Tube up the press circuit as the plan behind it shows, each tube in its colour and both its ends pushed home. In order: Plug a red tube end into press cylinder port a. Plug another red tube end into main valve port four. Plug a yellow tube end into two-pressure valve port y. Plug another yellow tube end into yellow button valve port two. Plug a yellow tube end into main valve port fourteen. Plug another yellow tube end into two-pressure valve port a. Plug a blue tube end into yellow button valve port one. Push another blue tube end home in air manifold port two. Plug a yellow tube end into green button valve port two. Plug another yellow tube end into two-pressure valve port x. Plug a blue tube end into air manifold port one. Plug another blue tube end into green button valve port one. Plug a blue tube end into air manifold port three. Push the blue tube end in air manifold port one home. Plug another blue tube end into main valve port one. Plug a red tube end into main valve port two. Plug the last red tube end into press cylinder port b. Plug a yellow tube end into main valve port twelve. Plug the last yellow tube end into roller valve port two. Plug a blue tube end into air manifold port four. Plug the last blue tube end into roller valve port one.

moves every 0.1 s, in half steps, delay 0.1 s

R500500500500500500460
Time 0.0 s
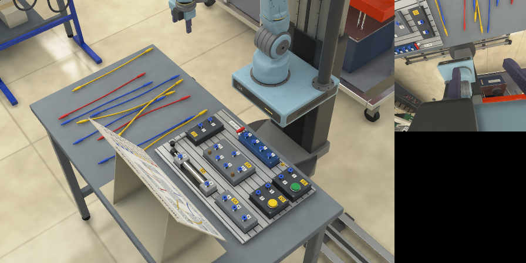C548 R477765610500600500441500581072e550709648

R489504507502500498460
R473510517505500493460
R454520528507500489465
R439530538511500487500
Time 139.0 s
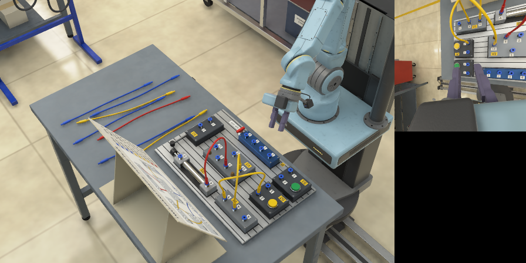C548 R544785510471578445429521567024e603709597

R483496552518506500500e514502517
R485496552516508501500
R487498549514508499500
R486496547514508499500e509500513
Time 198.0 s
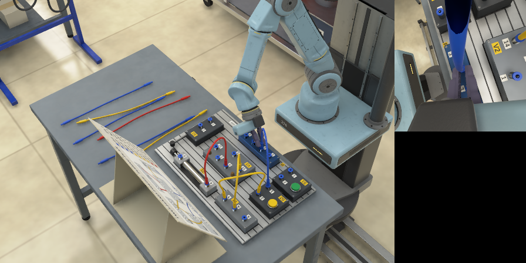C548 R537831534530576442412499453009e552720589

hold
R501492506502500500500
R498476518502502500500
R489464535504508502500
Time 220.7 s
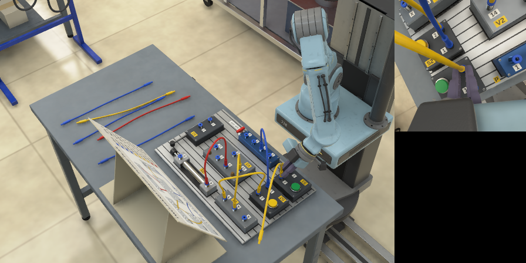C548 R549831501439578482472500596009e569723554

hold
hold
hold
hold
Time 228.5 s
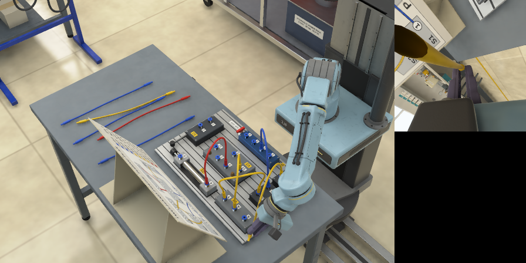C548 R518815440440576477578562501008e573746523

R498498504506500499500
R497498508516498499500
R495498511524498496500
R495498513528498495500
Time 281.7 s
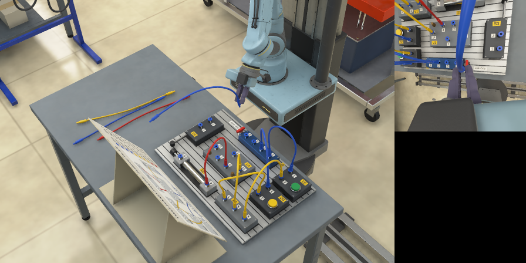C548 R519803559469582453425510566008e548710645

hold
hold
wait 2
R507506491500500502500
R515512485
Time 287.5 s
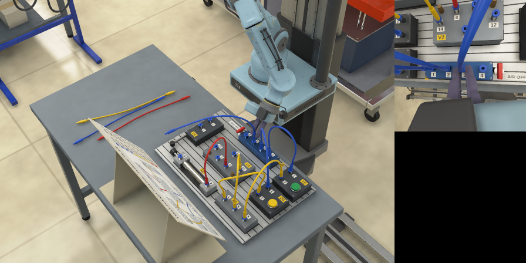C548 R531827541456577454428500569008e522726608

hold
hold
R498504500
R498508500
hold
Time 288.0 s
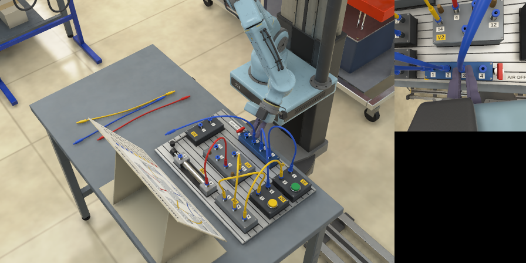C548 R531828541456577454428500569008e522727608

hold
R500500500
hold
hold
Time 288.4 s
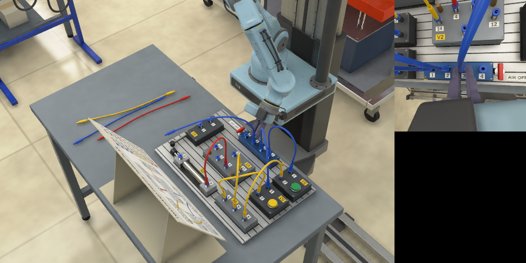C548 R531828541456577454428500569008e522727607

hold
hold
R500500498
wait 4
R500502502
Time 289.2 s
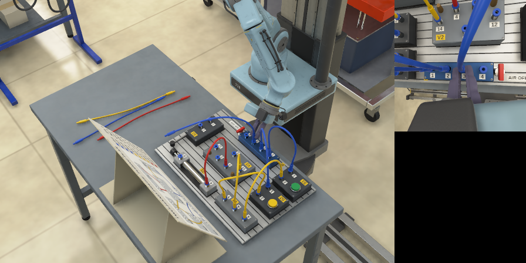C548 R531828541456577454428500569008e522727607

R498506502
R498508500
hold
hold
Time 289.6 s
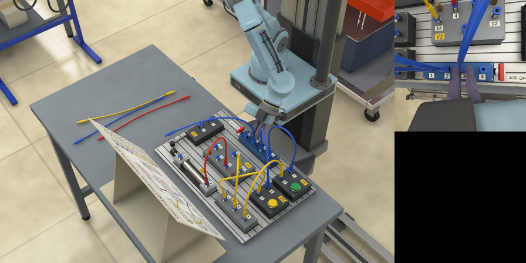C548 R531829541456577454428501569008e521728607

R500508498
R498514498
R498518498
R498520498
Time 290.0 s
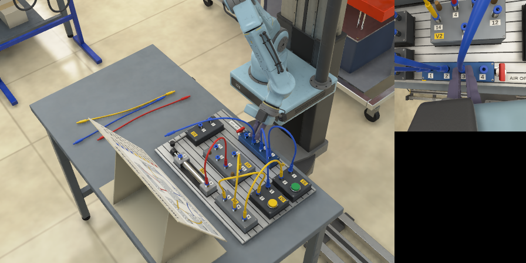C548 R531830541456577453428500569008e521728606

R498522498
R496520498
R496516498
hold
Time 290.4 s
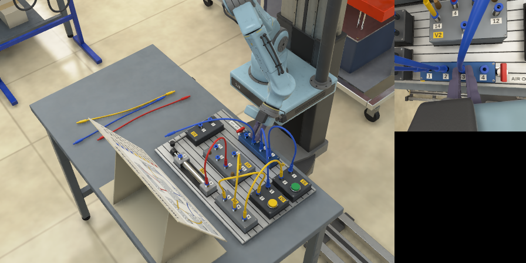C548 R531831541455576453428500569008e521729604

hold
hold
hold
hold
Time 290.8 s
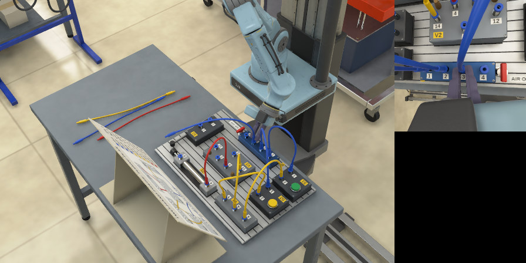C548 R531831541455576453428500569008e521729604

hold
hold
hold
hold
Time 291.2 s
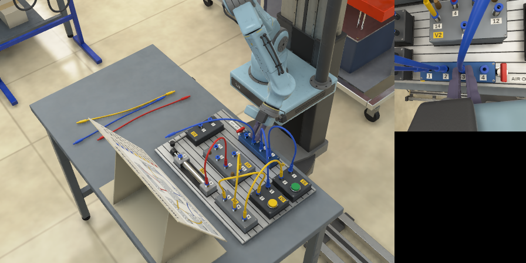C548 R531831541455576453428500569008e521729604

hold
hold
hold
R498508498
R498500500
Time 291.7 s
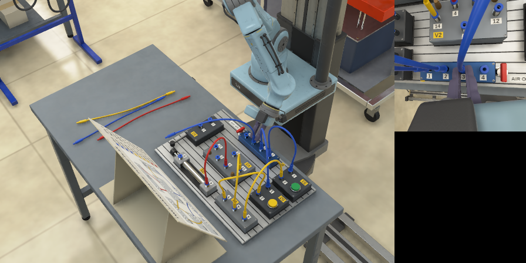C548 R531831541455576453428500569008e521729604

R498494500
R500490500
hold
R500490500
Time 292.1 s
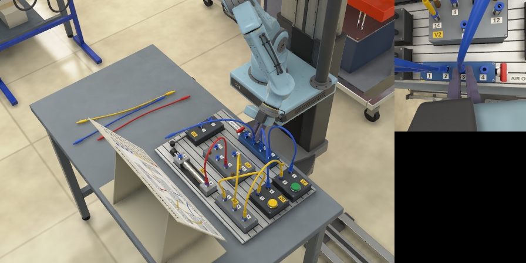C548 R531831541457578454428501569008e520729605

hold
hold
R500494500
R500498500
hold
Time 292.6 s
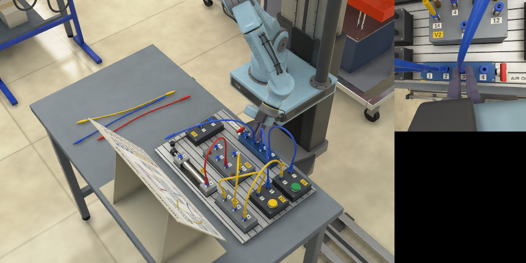C548 R531831541457578454428501569008e520729605

hold
hold
R500494502
R500488502
hold
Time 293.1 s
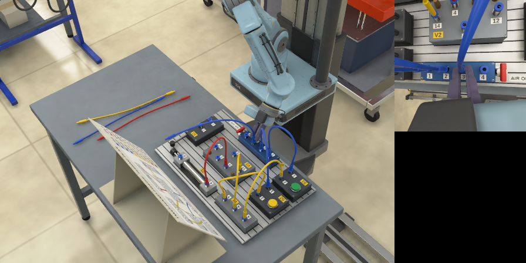C548 R531831541456577454428501569008e521729605

hold
hold
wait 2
R502490502
R502486500
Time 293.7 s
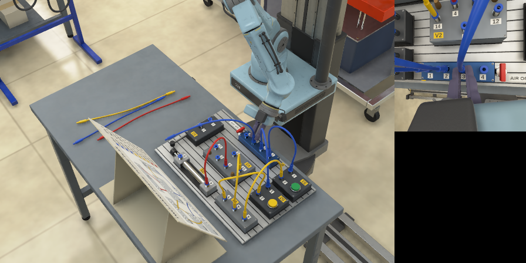C548 R531830541457578454428501569008e521728606

hold
hold
hold
hold
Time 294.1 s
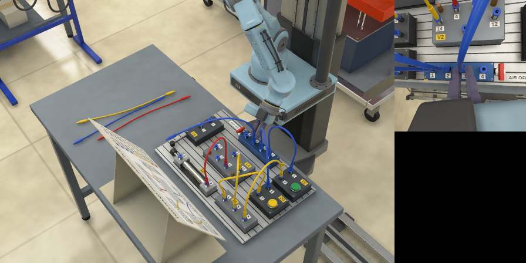C548 R531828541456577454428501569008e522727607

R500502502
hold
hold
R500498500
R500494500500500500500
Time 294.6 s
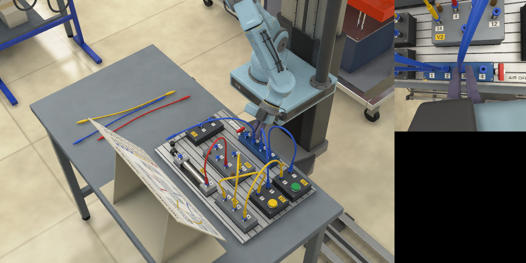C548 R531829541456577454428500569008e522727607

R500492500498500502500
R500494502496500504500
R500496502
hold
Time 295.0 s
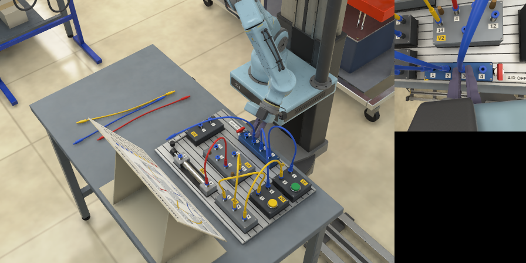C548 R531827541455575452428500569008e522727608

hold
hold
hold
hold
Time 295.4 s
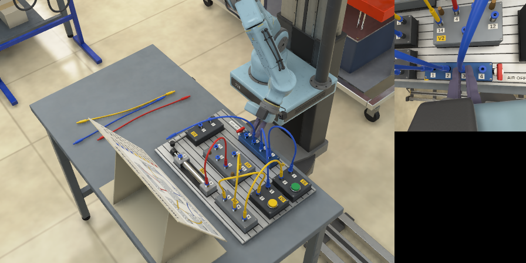C548 R531827541455575452428500569008e523726608

hold
hold
hold
hold
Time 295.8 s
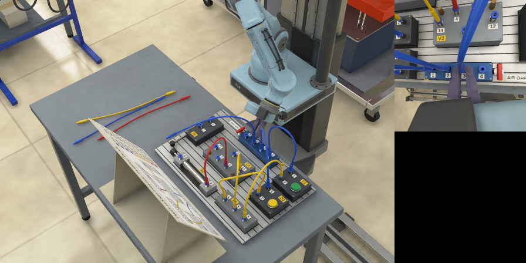C548 R531827541455575452428500569008e523726608

hold
hold
hold
hold
R500504500
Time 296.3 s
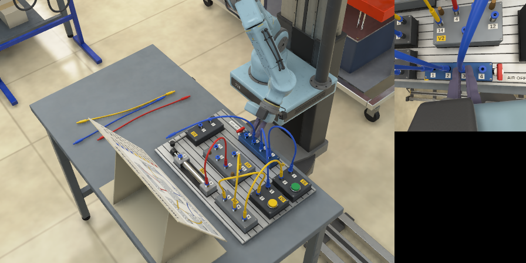C548 R531827541455575452428500569008e523726608

R500506498
hold
hold
hold
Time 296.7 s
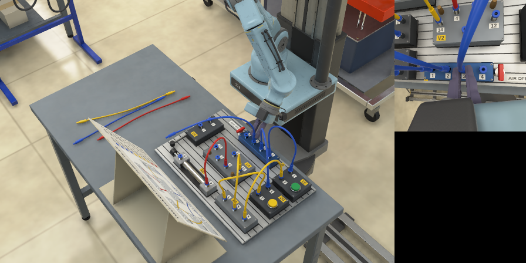C548 R531828541455575452428500569008e522727607

R498504502
R498506502
R500508500
R500508500
hold
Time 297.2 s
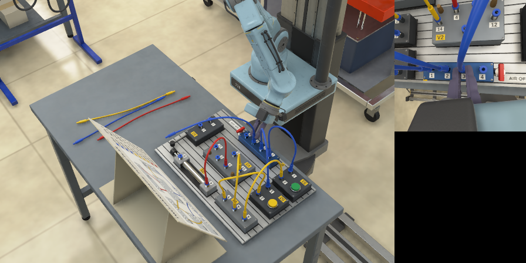C548 R531829541455575452428500569008e522728606

hold
R498510500
R498516500
R498516500
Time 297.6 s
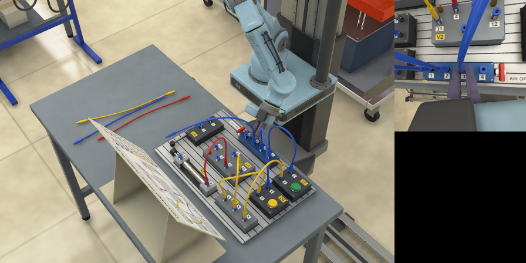C548 R531830541455575452428500569008e522728605

R496520500
R496522498
R498520498
hold
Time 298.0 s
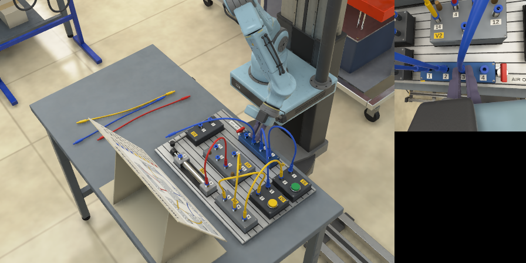C548 R531831541454575452428500569009e521729604

hold
hold
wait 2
R498510500
R500502500
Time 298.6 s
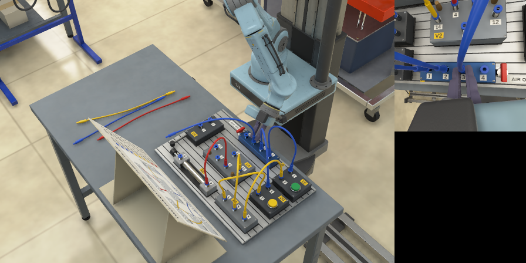C548 R531831541454574451428500569008e522729603

R500500500
R500496500
hold
hold
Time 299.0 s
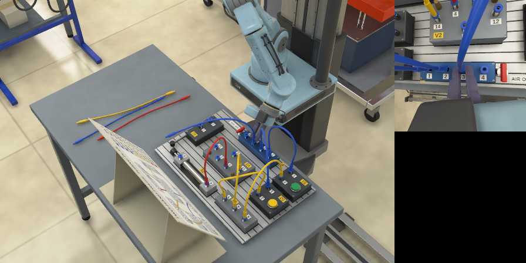C548 R531831541455575452428500569008e521729604

hold
hold
hold
R500496500500500502514
R500496500500500502508
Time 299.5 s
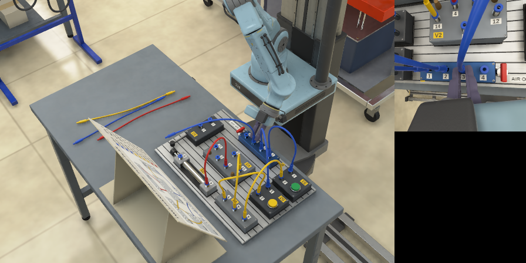C548 R531831541455576453428500569011e521729604

hold
hold
R504496504
R513486509
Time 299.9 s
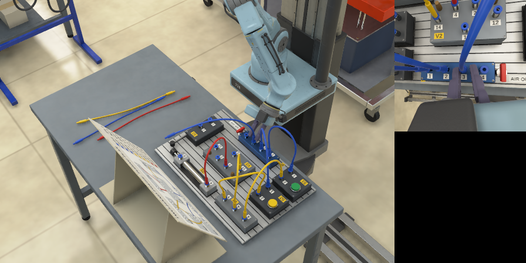C548 R531831541454575453428500569017e522729605

R524470516500502500500
R526460524
R531464511500504498500
R534480481502508498500
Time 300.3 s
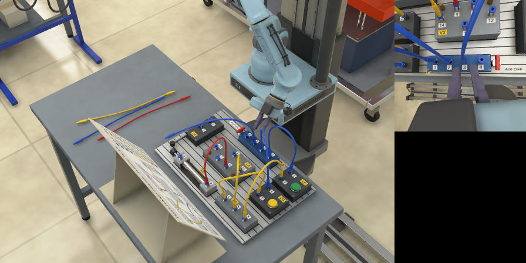C548 R537823545454575453429500571017e528723611

R536494456502510498500e504520459
R536498450502510498500
R532502453502510498500
R528508451500508500500
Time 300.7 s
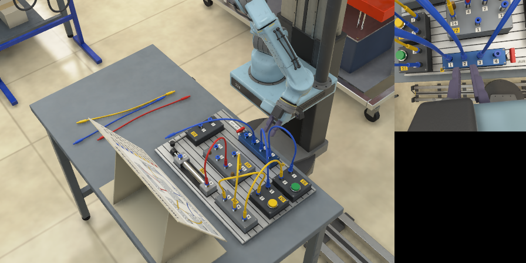C548 R544822536452577457434500575017e529727604

R522510458500508500500
R513510469500506500500
R506508481
hold
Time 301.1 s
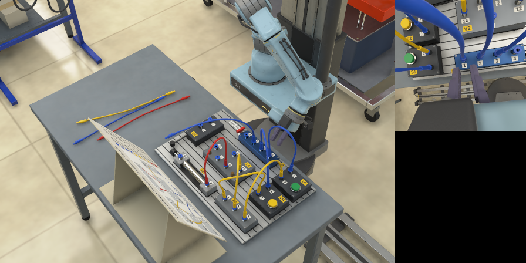C548 R548824527450577460438500578017e532733594

hold
hold
hold
R496504496
R489508493
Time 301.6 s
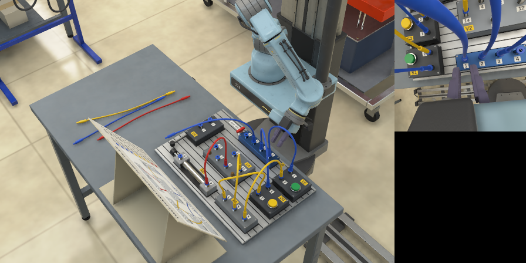C548 R548824527450577460438500578017e532733594

R485514491
R485518489
R483520490
R483520492
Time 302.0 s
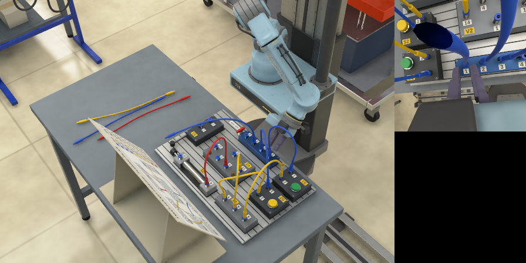C548 R545828525450577460438500578017e530735592

R489516495
R494512497
R496504500
R496500502
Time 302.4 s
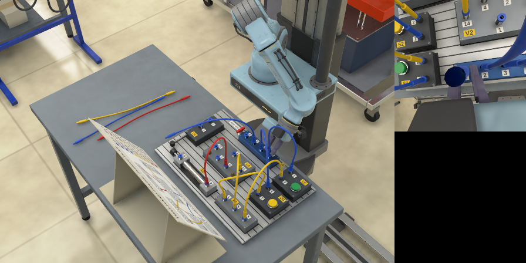C548 R542831524450577460438500578017e528737590

R498500502
hold
hold
R500500500500502500483
hold
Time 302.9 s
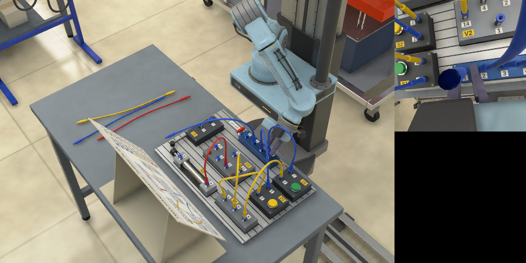C548 R542831524450577460438500578017e528737590

hold
hold
hold
hold
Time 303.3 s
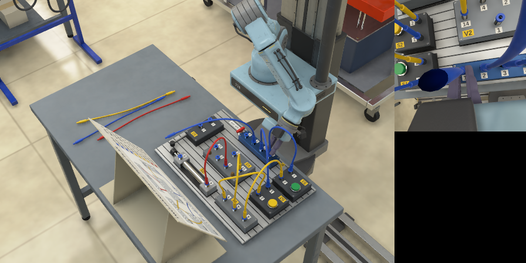C548 R542831524450577460439500579009e528737590

hold
hold
hold
hold
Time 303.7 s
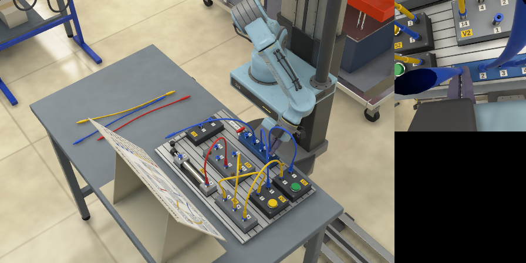C548 R542831525449577461439500579002e528737590

R504496496
hold
hold
hold
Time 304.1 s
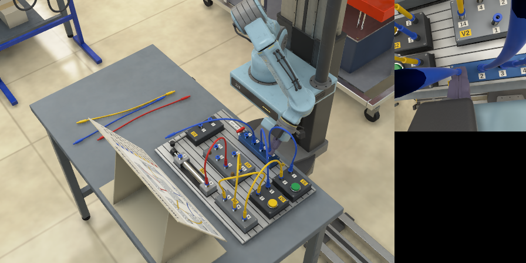C548 R541831525449577462439499579000e528737590

R504500496
R500504498
R500508500
R498510500
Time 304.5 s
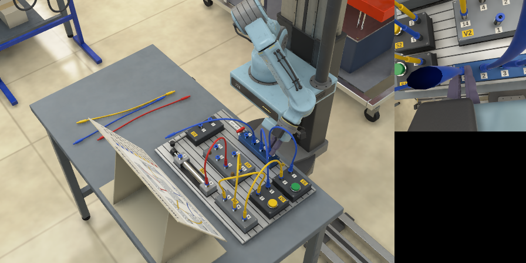C548 R542831524450577460438500579007e528737590

hold
hold
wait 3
R498506502
R498500502
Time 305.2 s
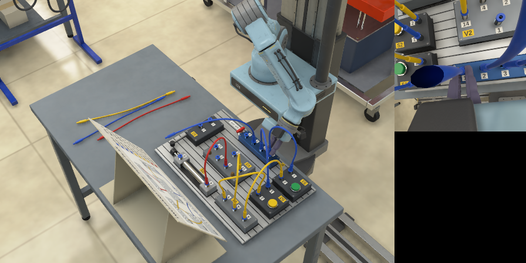C548 R542831524449576460438501579008e528737590

R500498502
R500496502
hold
hold
hold
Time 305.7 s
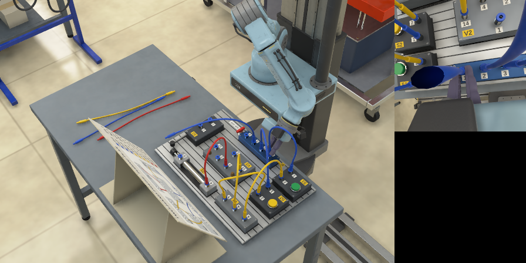C548 R542831524450577460438501579008e528737590

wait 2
R500490502
R500484502
R500482502
R500488502
hold
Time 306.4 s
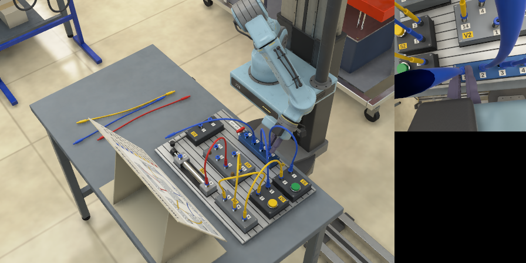C548 R542828525450577460439500579008e529735592

R500498500
hold
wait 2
R502506500
R502512498
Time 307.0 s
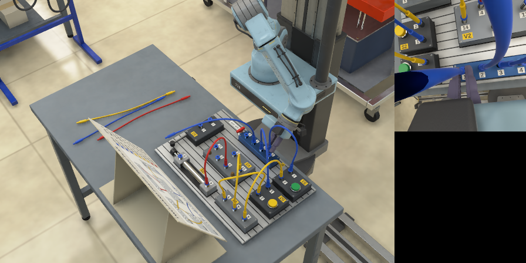C548 R542828525450577461439500579008e529735592

hold
hold
hold
R500502500
